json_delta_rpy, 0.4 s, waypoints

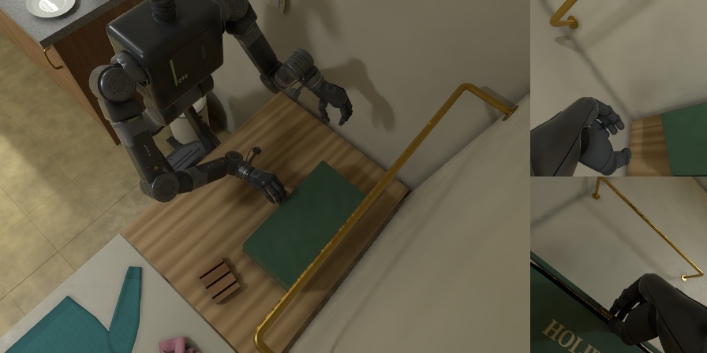R 490 -11 879, 90 0 -43, 43 8 90, 3, tips 15 34 124, 21 52 125, 4 51 125, -12 50 121, -28 49 109. L 480 227 1094, 34 0 -94, -88 -34 -32, 30, tips 15 -24 124, 21 -69 126, 4 -69 125, -13 -70 122, -27 -71 110. Base. Camera 692 -449 2052, -23 35 -91, 75 66 7

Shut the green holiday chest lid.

{"right": {"position": {"x": -1.4, "y": 0.0, "z": -7.6}, "rotation": {"roll": -0.2, "pitch": -0.6, "yaw": -0.5}, "grip": 0.00, "thumb": {"thumb_x": -0.7, "thumb_y": 13.7, "thumb_z": -4.2}, "index": {"index_x": -0.4, "index_y": -4.8, "index_z": -1.7}, "middle": {"middle_x": 0.3, "middle_y": -4.1, "middle_z": -2.0}, "ring": {"ring_x": -0.6, "ring_y": -1.2, "ring_z": -0.8}, "little": {"little_x": 0.1, "little_y": 0.0, "little_z": 0.0}}, "left": {"position": {"x": -0.3, "y": 0.0, "z": 0.1}, "thumb": {"thumb_x": 0.1, "thumb_y": 0.2, "thumb_z": 0.0}, "index": {"index_x": 0.0, "index_y": -0.1, "index_z": 0.0}, "middle": {"middle_x": 0.0, "middle_y": -0.1, "middle_z": 0.0}, "ring": {"ring_x": 0.0, "ring_y": -0.1, "ring_z": 0.0}, "little": {"little_x": 0.1, "little_y": -0.2, "little_z": 0.0}}}
